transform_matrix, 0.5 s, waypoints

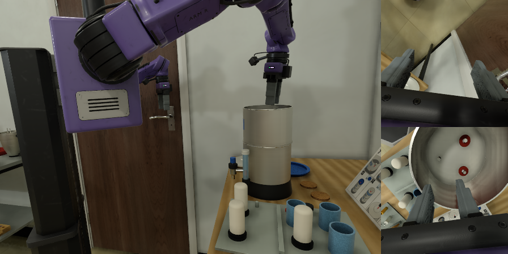R 578 -108 343, -4 10 -99, 86 52 1, 37. L 326 385 312, 0 0 -100, 0 100 0, 94. Base. Camera 47 -699 398, 35 92 -17, 93 -37 -6
right matrix: -0.516 0.855 -0.043 0.578 0.850 0.518 0.099 -0.108 0.107 0.015 -0.994 0.343; gripper: 0.037
left matrix: -1.000 0.002 -0.003 0.326 0.002 1.000 -0.002 0.385 0.003 -0.002 -1.000 0.312; gripper: 0.094
base: 0.000 0.000 0.000

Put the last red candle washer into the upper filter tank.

right matrix: -0.983 0.170 -0.073 0.551 0.169 0.985 0.013 -0.225 0.074 0.001 -0.997 0.286
